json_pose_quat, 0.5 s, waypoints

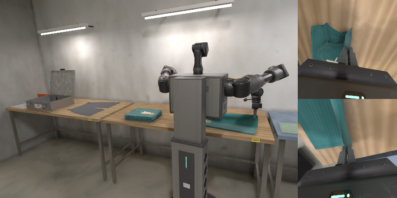R 540 -325 94, -10 0 -100, 100 -2 -10, 4. L 560 290 101, -10 1 -100, 100 -2 -10, 5. Base. Camera -1199 -413 646, 82 53 -23, 54 -84 -6
{"right": {"position": [0.540, -0.325, 0.094], "rotation": [0.035, -0.713, -0.700, 0.034], "gripper": 0.004}, "left": {"position": [0.560, 0.290, 0.101], "rotation": [0.036, -0.715, -0.698, 0.032], "gripper": 0.005}, "base": [0.000, 0.000, 0.000]}

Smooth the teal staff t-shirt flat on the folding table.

{"right": {"position": [0.580, -0.326, 0.060], "rotation": [0.035, -0.713, -0.700, 0.036], "gripper": 0.000}, "left": {"position": [0.601, 0.290, 0.063], "rotation": [0.036, -0.714, -0.698, 0.032], "gripper": 0.006}, "base": [0.000, 0.000, -0.001]}
